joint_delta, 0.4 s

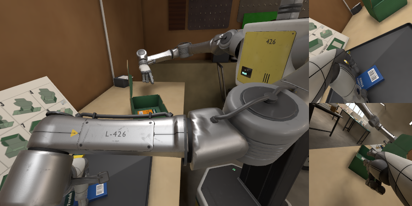R joints 30 77 -37 77 -45 81 84, 525 -416 942, -1 24 -97, 0 97 24, 0, tips 30 105 101, 29 155 105, 5 37 83, -10 34 77. L joints 70 35 -53 41 108 -73 -70, 793 226 870, 0 -4 -100, -17 98 -4, 30, tips 15 -19 122, 16 -83 124, 7 -47 80, -11 -44 71. Torso joints 703. Camera 636 527 1263, -14 -89 -43, -98 17 -4

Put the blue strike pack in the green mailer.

R500500500500500500500501t500500500i500500500m500500501r500500500 L497498501497499501496501t500500500i500500499m500500500r500500500
